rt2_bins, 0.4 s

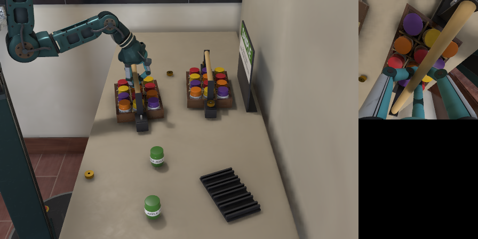R 347 -22 932, 0 0 -100, -96 27 0, 0, tips 0 -6 145, 5 3 151, -5 3 151. Base. Camera -4 -1166 1632, 34 74 -59, 91 -42 -1

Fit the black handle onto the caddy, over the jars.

0 127 128 126 128 128 128 198 128 128 128 129 128 129 128 129 129 128 128 128
